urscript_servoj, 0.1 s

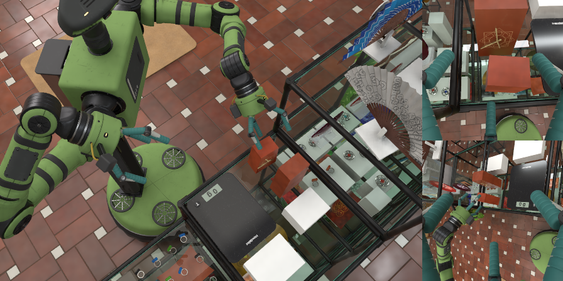R joints 60 116 12 123 -58 91 53, 276 -343 361, 81 -1 -59, -19 -95 -25, 102. L joints 81 8 -67 97 -127 68 65, 537 -164 120, 51 -61 -61, -47 -79 40, 102. Torso joints 880. Camera 445 -636 1077, -7 42 -90, 99 11 -3
servoj([1.0512, 2.0312, 0.2159, 2.1540, -1.0128, 1.5846, 0.9273]) # right
rq_move(0) # right
servoj([1.4059, 0.1453, -1.1751, 1.6891, -2.2122, 1.1896, 1.1375]) # left
rq_move(0) # left
set_torso([0.880])

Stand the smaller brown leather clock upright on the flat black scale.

servoj([1.0500, 2.0303, 0.2148, 2.1536, -1.0147, 1.5839, 0.9268]) # right
servoj([1.3536, 0.1494, -1.2092, 1.7574, -2.2666, 1.1775, 1.1727]) # left
